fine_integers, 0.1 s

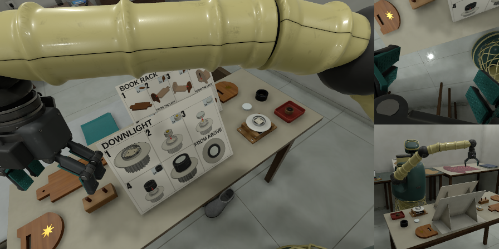R 659 401 380, -10 19 -98, -67 -74 -7, 112. Camera 385 289 680, 56 -35 -75, -62 -78 -11
65907,40107,38041,-27922,10718,2391,11200

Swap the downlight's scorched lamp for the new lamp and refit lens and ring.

69325,40026,37518,-28214,10237,138,11200
